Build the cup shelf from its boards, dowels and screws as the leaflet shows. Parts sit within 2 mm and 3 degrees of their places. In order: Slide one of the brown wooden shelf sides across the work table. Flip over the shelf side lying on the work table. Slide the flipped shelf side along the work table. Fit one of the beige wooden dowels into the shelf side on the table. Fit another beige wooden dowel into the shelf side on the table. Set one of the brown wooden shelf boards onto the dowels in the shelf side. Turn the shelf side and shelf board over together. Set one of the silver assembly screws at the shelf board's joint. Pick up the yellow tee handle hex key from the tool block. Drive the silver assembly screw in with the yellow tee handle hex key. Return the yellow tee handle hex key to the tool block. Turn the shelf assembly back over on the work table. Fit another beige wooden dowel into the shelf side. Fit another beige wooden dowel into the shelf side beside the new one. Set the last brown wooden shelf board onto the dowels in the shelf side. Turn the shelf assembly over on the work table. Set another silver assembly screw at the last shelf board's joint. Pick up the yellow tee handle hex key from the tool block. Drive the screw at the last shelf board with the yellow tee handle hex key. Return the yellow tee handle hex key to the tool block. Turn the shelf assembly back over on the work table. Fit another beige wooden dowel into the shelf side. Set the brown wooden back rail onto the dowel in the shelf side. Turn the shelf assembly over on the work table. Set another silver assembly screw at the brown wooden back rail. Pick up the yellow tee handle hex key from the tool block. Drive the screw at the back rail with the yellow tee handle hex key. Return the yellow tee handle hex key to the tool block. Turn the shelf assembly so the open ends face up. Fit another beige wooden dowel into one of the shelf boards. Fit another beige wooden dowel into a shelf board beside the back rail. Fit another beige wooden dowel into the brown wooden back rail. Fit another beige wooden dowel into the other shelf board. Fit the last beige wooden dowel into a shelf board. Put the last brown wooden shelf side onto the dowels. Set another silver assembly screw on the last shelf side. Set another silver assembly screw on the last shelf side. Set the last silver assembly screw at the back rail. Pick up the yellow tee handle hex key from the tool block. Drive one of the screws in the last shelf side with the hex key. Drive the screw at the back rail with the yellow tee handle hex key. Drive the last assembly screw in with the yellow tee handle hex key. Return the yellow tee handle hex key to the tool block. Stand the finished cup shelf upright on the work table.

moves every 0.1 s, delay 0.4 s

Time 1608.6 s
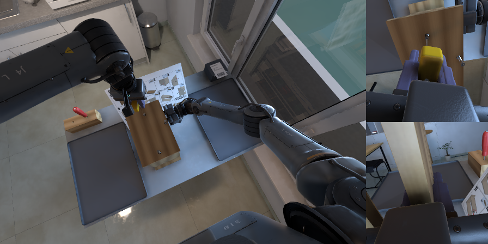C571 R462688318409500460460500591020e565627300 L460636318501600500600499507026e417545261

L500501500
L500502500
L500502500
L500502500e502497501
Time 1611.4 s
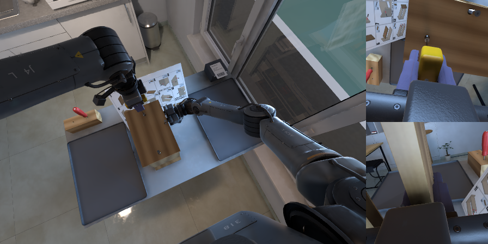C571 R462688318409500460460500591020e566628300 L460637318500600499539499408026e423537261

L500507499501536500500
L501507499502549500500
L501506499501555500500e505497500
L501506500501556500500e501503501
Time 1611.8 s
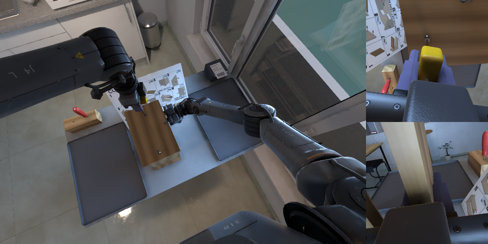C571 R462688318409500460460500591020e566627300 L460637318501600499513499401026e424535261

L500507499501556500500e498505501
L500507499501556500500e499502501
L500507499501556500500e499502501
L501506499501557500500e498504501
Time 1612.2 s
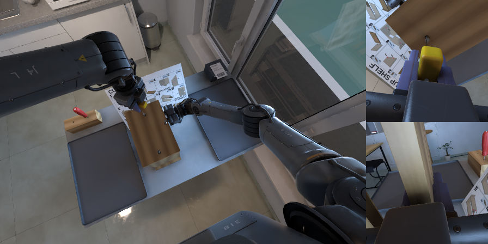C571 R462688318409500460460500591020e565628300 L460638318500600499451499413026e427532260

L501506499501557500500
L500506499501556499500e499502501
L500506499500556499500e498503501
L500506500500557500500e500503502
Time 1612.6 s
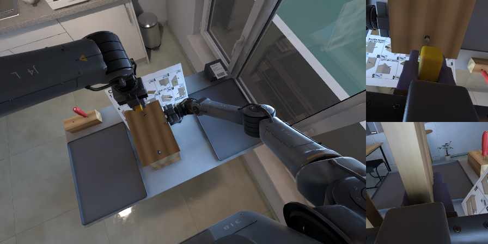C571 R462688318408500460460500592020e565628300 L460638318500600499403500476026e427532260

L501506500500557500500e499504502
L501507500500556500500e500503501
L501507499501556499500e500502501
L500507499501557499500e497504501
